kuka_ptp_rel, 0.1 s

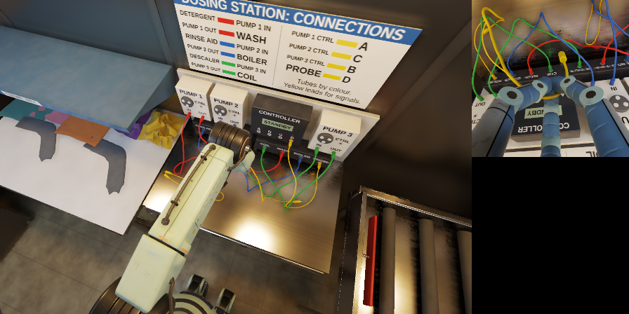R joints 3 3 82 1 69 -56, 507 -20 1266, 30 0 -95, 57 80 18, 0, tips 0 -5 148, 6 5 148, -5 4 149. Torso joints 280. Base. Camera 199 -141 1909, 44 20 -88, 38 -93 -2

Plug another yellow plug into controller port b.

PTP_REL {A1 -0.61, A2 0.07, A3 -0.53, A4 -0.60, A5 0.95, A6 -3.26}
